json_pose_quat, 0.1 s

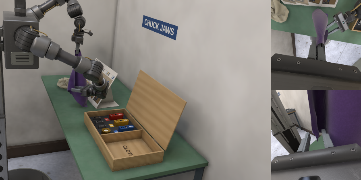R 389 18 154, -73 67 -12, 67 74 4, 35. L 408 77 402, -3 10 -99, -7 -99 -10, 2. Base. Camera -34 -1774 880, 42 84 -35, 91 -40 12
{"right": {"position": [0.389, 0.018, 0.154], "rotation": [0.613, -0.255, -0.703, -0.254], "gripper": 0.035}, "left": {"position": [0.408, 0.077, 0.402], "rotation": [0.049, -0.998, 0.033, 0.017], "gripper": 0.002}, "base": [0.000, 0.000, 0.000]}

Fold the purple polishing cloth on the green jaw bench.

{"right": {"position": [0.382, 0.024, 0.153]}, "left": {"gripper": 0.000}}
